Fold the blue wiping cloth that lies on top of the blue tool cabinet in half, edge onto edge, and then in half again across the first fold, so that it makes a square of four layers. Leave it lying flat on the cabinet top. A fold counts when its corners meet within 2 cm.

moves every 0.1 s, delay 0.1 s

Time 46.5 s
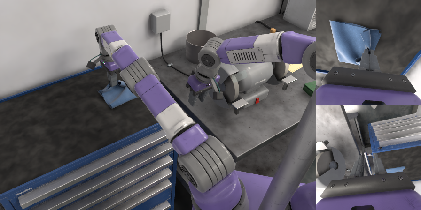C543 R529679445489598518415500448030e592597392 L448703497500600499444501583011e482641431

hold
hold
hold
hold
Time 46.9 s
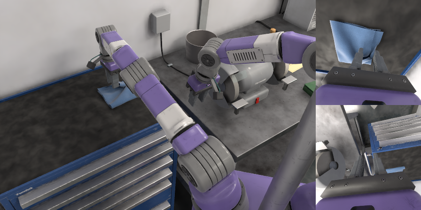C543 R529679445489598518415500448030e592597392 L448703498500600499444501583032e482641431

L499500501
L499499502
L499499503
L498497502501499501500
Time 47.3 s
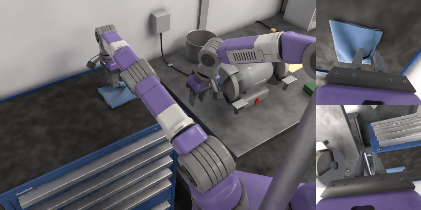C543 R529679445489598518415500448030e592597392 L448703498500600499444501583032e482642432

L498490502503494501500
L499481500505489502505
L501479498506486502500
L502481496507484501509
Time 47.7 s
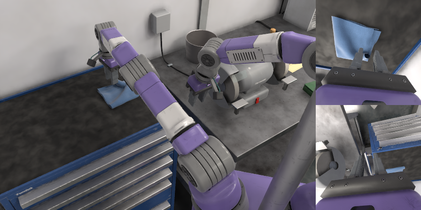C543 R529679445489598518415500448030e592597392 L448698499498600504436495576032e482637430

L503487496506483500500
L503493496504482499507
L502497497504481498500
L502497497504481498508
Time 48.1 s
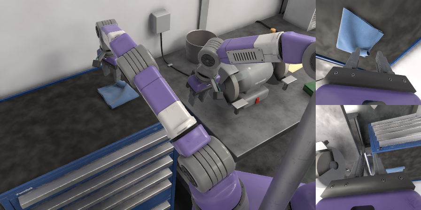C543 R529679445489598518415500448030e592597392 L449693497496599511418490556048e481624423

L502497496503482498500
L503498496503482498507
L503499496504482498500
L503499496504482498508
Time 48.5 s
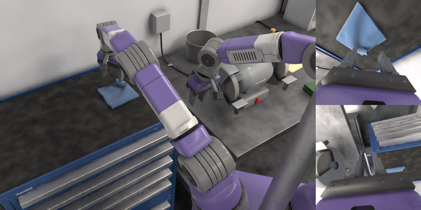C543 R529679445489598518415500448030e592597392 L450692495495599515405491531063e482619420

L503500495503482498500
L503500496504482498507
L502500497504481498500
L502501497504481498505
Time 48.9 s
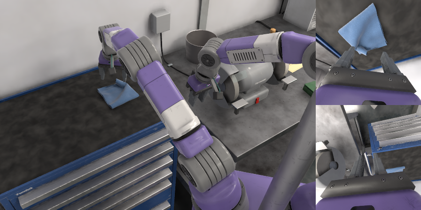C543 R529679445489598518415500448030e592597392 L451692494493598520400492504078e483614416

L502502497504482498500
L502503497504482498504
L501505498504482499500
L501506498504482500504
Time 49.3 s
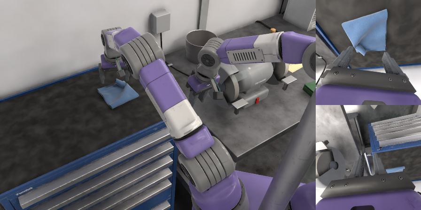C543 R529679445489598518415500448030e592597392 L452693492490597523403496476087e485610415

L501507499504482499500
L500508500503483499503
L499508500503485500500
L500506500503487500500
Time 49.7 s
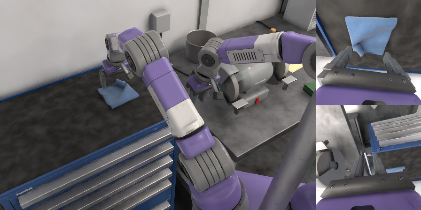C543 R529679445489598518415500448030e592597392 L452696492485596525413499452094e488609415

L500503500
L500501500501498500500
hold
hold
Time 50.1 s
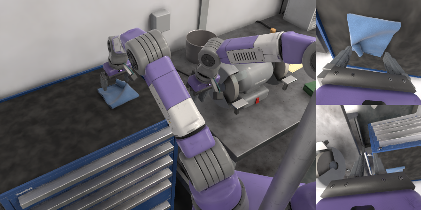C543 R529679445489598518415500448030e592597392 L452698492482595526417500444094e489608415

L497501499498500499482
L493503497497500498460
L490506495497500498460
L490508495497501498460
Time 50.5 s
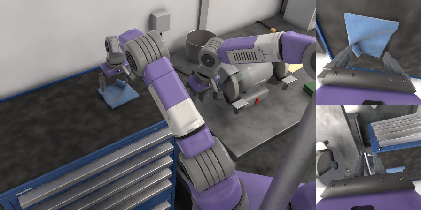C543 R529679445489598518415500448030e592597392 L450699491484596523417500444094e488610416

L493510498e491509502
L495513499499500499470
L497513501
L498511501
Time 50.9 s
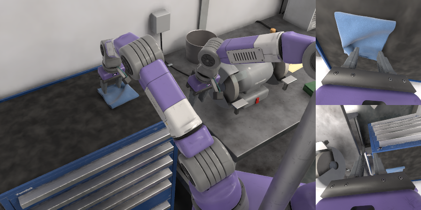C543 R529679445489598518415500448030e592597392 L447703490486597521417500444054e485613417

L500509501
L499507502500500501506
L500505503
L500502505500500500515
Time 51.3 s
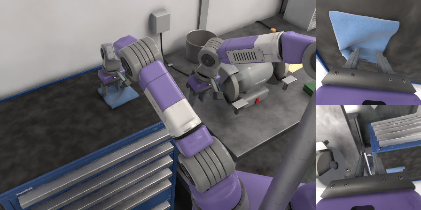C543 R529679445489598518415500448030e592597392 L446707491485597521417500444050e484615419

L500500507
L501500508500500500511
L501500509
L501500509
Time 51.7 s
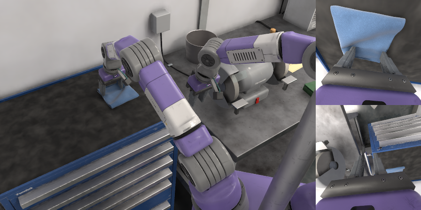C543 R529679445489598518415500448030e592597392 L447707494486597521417500444073e484617420

L501500506
hold
hold
L499500503501500500507
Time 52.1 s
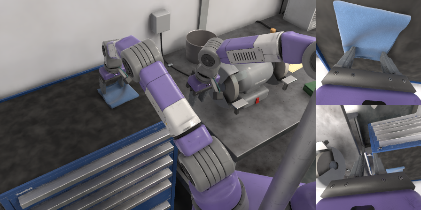C543 R529679445489598518415500448030e592597392 L447707496486597521417500444073e485619422

L499500506501500500514
L500500507
L501500507500500500518
L501500507
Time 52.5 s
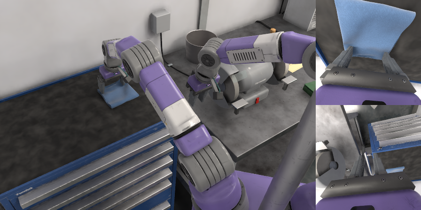C543 R529679445489598518415500448030e592597392 L447707498486597521417500444093e485621423

L501500506
L500500504
hold
hold
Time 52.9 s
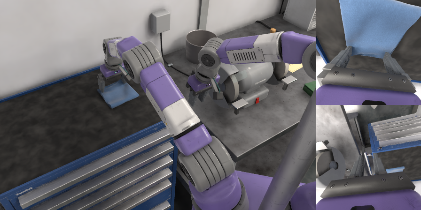C543 R529679445489598518415500448030e592597392 L447707500486597521417500444094e485622425

hold
L499501503
L498501506
L497502507
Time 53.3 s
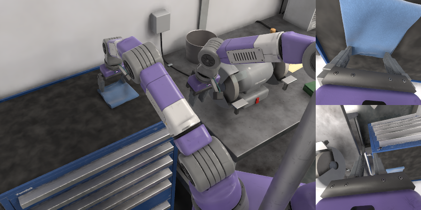C543 R529679445489598518415500448030e592597392 L447707501486597522417500444094e485623425

L496501507
L496501506
L497499505
L499494504
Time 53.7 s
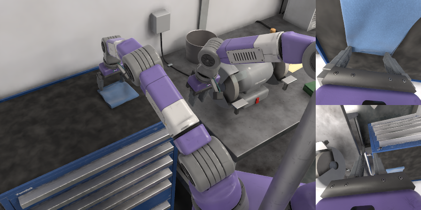C543 R529679445489598518415500448030e592597392 L445708504486597521417500444094e485627427

L500487501
L501481498
L501479495
L504482491
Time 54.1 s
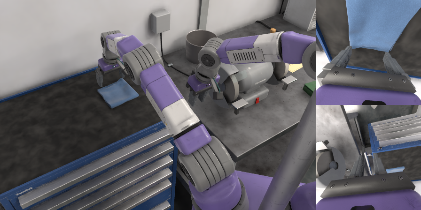C543 R529679445489598518415500448030e592597392 L445702504486597522417500444094e485625426

L506486487499500499500
L507490486498500498500
L507493487
L506495489
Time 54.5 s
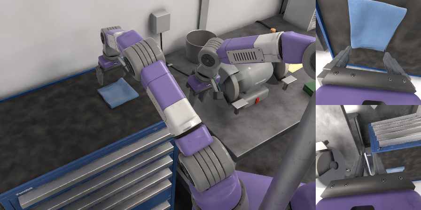C543 R529679445489598518415500448030e592597392 L448696498487597520417501444094e486618422

L504496491499500500500
L502498494
L501500498
hold
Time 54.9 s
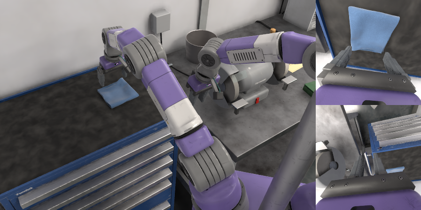C543 R529679445489598518415500448030e592597392 L449695495487597519417500444094e487614419

hold
L504491494500500499500
L509482488499500499500
L512475483
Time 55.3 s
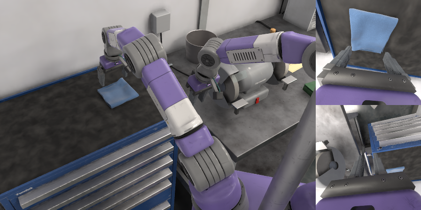C543 R529679445489598518415500448030e592597392 L450692494488597519417501444094e487613418

L512475482
L511476483499500499500
L510479485
L509482487
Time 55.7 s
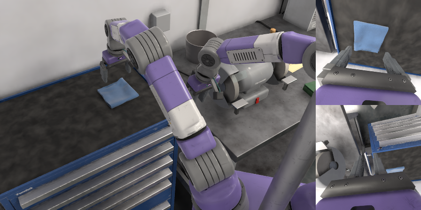C543 R529679445489598518415500448030e592597392 L455682486488598518417501444094e490604411

L507486490499500500500
L503492494
hold
hold
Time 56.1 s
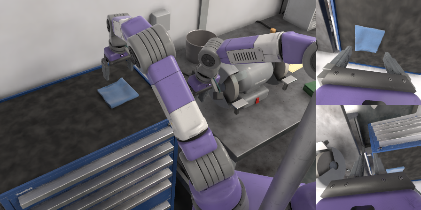C543 R529679445489598518415500448030e592597392 L458677483488598517417500444094e491599406

hold
hold
hold
hold
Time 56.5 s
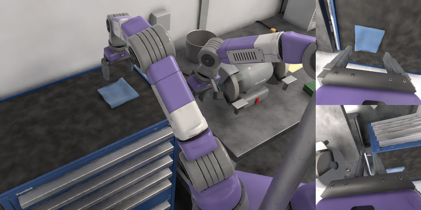C543 R529679445489598518415500448030e592597392 L458677483489598517417500444094e491599406

hold
hold
hold
hold
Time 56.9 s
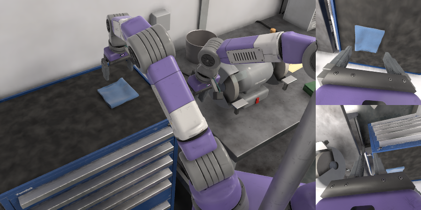C543 R529679445489598518415500448030e592597392 L458677483489598517417500444094e491599406

hold
hold
hold
hold
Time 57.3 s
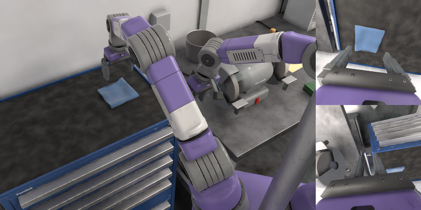C543 R529679445489598518415500448030e592597392 L458677483489598517417500444094e491599406

hold
hold
hold
hold
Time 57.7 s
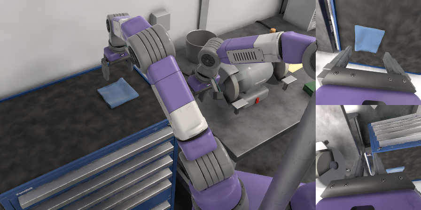C543 R529679445489598518415500448030e592597392 L458677483489598517417500444094e491599406

done
